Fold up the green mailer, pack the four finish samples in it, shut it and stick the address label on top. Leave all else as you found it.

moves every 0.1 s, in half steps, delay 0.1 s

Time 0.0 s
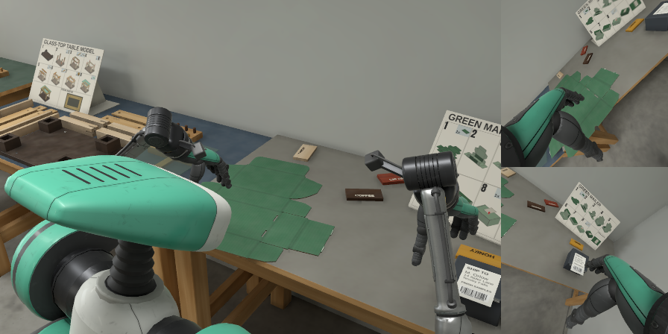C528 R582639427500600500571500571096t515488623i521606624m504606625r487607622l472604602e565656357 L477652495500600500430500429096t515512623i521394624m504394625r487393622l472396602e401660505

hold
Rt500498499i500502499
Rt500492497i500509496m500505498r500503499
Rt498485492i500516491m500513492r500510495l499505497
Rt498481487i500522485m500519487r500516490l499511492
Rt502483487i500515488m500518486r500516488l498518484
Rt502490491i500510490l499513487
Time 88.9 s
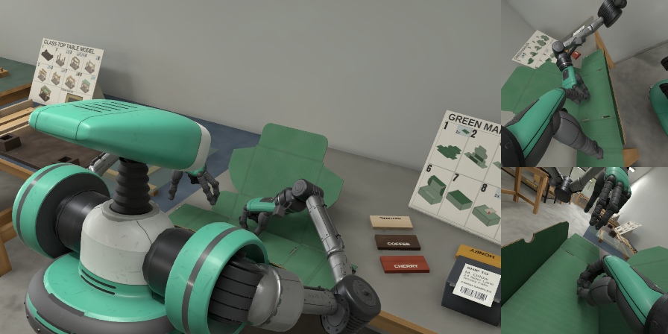C528 R500703524472596502419475554002t515539625i524556626m506556626r490540566l478539560e549681433 L462676530501600498401501516096t516507624i524396625m506395625r490460566l479461560e373679526

Rt503485502 L504500551476452498500t499496500i500508500m500507500
Rt503484502 L504500558472446495500t499493499i500511500m500510500l500500501
L502500559472444495500t500489500i500513500m500512500
L500502559472444495500t500490500i500513500m500512500
L501502557472444495500t500489500i500512500m500512500
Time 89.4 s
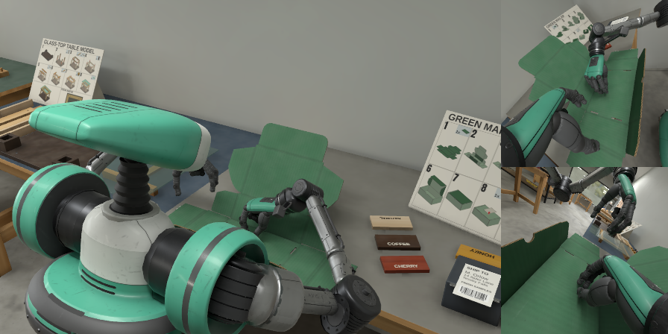C528 R500704524472596502419475554002t515539624i524556626m506556626r490540566l478539560e549681433 L463676542510597477404503472070t515495625i524412625m506409625r490460566l479461560e371679525

L501502557472444495500t500489500i500512500m500512500
L501502557472444495500t500490500i500512500m500512500
L501502557472444495500t500491500i500512500m500512500
L501502555472444495500t500491500i500512500m500512500
L505512552474450498500t500490500i500512500m500512500
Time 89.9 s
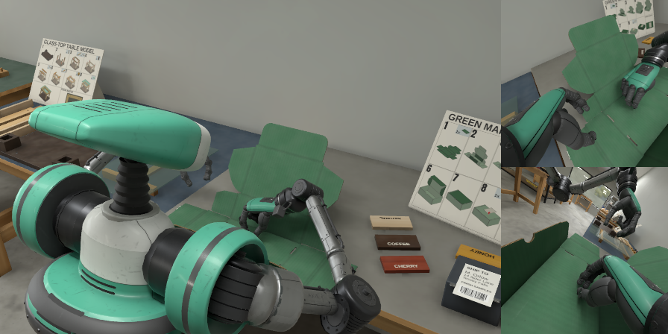C528 R500704524472596502419475554002t515539624i524556626m506556626r490540566l478539560e549681433 L464676556529588462430493429036t515481625i524431625m506428625r490460566l479461560e371680524

L512528551474460498500t500489500i500506500m500512500
L525552547472474497500t500488500i500506500m500506500
L533574544472484499500t500495500i500505500m500506500
L540588539474496500500t500495500
L543592532476502500500t500496499i499502499m500503499
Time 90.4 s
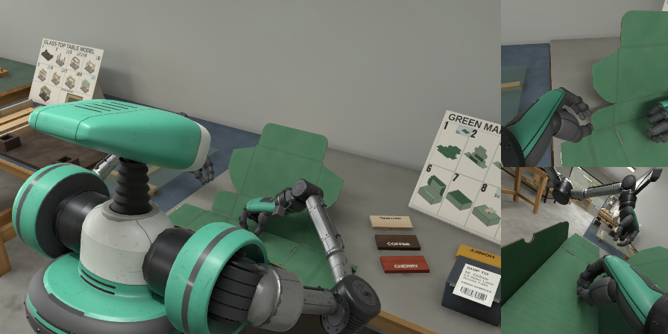C528 R500704524472596502419475554002t515539624i524556626m506556626r490540566l478539560e549681433 L470688568541576451450473417010t515467625i524443626m506442626r490460566l479461560e379684525

L545574508482502499500t501489497i499505498m500505498r500500498l500500498
Rt502484503 L543544483490498500500t500498500i500499500m500500499r500500501l501500500
Rt501485502 L529510460497488504500m500499501r500500501
L511484449505476509500r500500501l500500501
Rt500486502 L495470444508464513500t501503501
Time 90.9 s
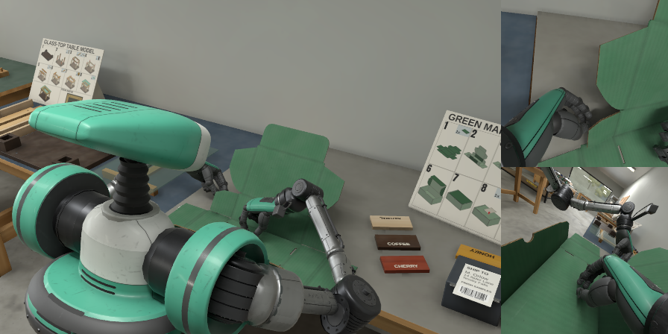C528 R500704524472596502419475554003t516538624i524556626m506556626r490540566l478539560e549681433 L479700566543571444455463419003t514462624i524444625m506444625r490460566l479461560e383688523

Rt500486503 L489464443510456516500t501503500
L496466442511450516500
Rt500487503 L508470442511450516500
L521476445510452516500
L535482449508454515500t501502501
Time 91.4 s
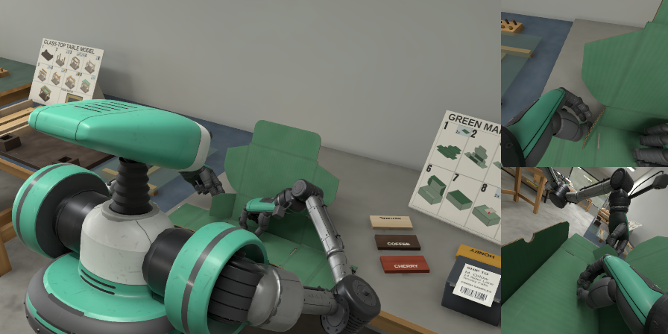C528 R500704524472596502419475554004t516537623i524556626m506556626r490540566l478539560e549681433 L479692552551581471496469405005t515463624i524443625m506443626r490460566l479461560e383688523

Rt500488504 L546492457508458515500
L555500465508464513500
Rt500488503 L559508477506470511500
L561514488505476509500
L551518496503484507500t499499500
